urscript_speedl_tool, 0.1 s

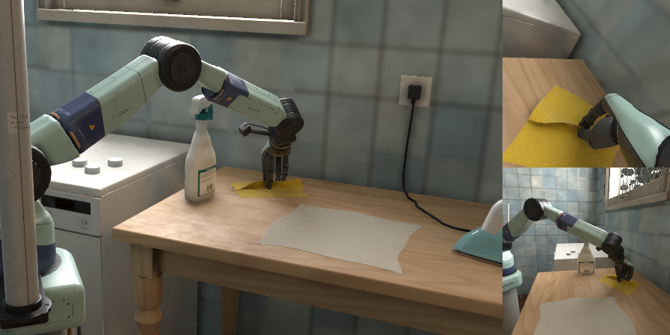R 68 473 1613, 0 100 0, -15 0 99, 0, tips 16 37 125, 21 50 126, 8 49 126, -12 47 122, -28 49 109. Camera 489, 1 26 97, 100 -4 0

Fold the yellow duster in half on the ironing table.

speedl(in_tool([0.023, 0.079, -0.002, 0.00, 0.00, 0.00]), a=5)
rq_move(255)
set_thumb([0.000, 0.000, 0.000])
set_index([0.000, 0.000, 0.000])
set_middle([0.000, 0.000, 0.000])
set_ring([0.000, 0.000, 0.000])
set_little([0.000, 0.000, 0.000])
